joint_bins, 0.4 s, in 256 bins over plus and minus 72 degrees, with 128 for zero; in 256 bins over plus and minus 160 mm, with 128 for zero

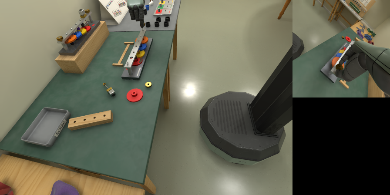R joints 19 52 45 35 -112 -110, 688 -106 943, 0 0 -100, -16 99 0, 11, tips 19 35 148, 21 76 150, 8 54 75, -13 52 68. Torso joints 680. Base. Camera 450 665 1310, 24 -58 -78, -97 -20 -15

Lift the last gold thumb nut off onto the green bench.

131 118 147 132 126 143 0 128 128 128 128 128 128 128 128 128 128 128 128 128 128 128 128
